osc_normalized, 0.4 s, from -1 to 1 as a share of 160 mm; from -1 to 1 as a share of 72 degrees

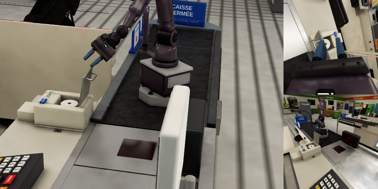R 454 68 295, 81 -5 -58, 41 -65 64, 29. Camera 1360 1662 987, -54 -73 -42, -82 58 4

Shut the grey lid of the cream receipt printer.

[-0.241, 0.124, -0.218, -0.197, -0.045, -0.015, 0.38]
